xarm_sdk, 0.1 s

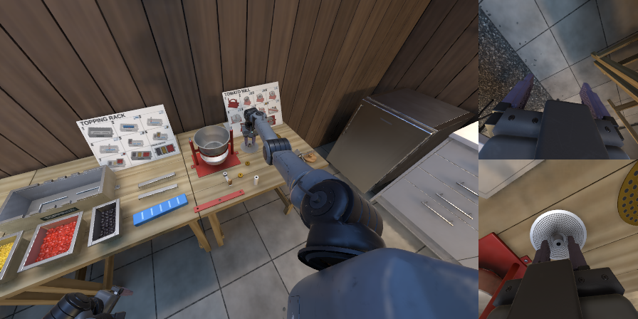R 332 -840 835, 0 0 -100, -91 -42 0, 37. L 568 59 800, 0 0 -100, 0 -100 0, 94. Base. Head -74 48. Camera 182 -76 1534, 19 -64 -74, -96 -28 0
right.set_servo_cartesian([332.1, -840.0, 834.8, 179.7, 0.0, -65.2])
right.set_gripper_position(336)
left.set_servo_cartesian([568.2, 58.7, 800.3, 180.0, 0.0, 0.0])
left.set_gripper_position(850)
base.move(0.0, 0.0, 0.0)
head.move(-73.9, 48.0)

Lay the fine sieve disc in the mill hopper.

right.set_servo_cartesian([332.1, -840.3, 822.5, 179.7, 0.0, -65.1])
left.set_servo_cartesian([568.3, 58.6, 800.1, 180.0, 0.0, 0.0])
base.move(0.0, -0.1, 0.0)
head.move(-73.7, 48.0)
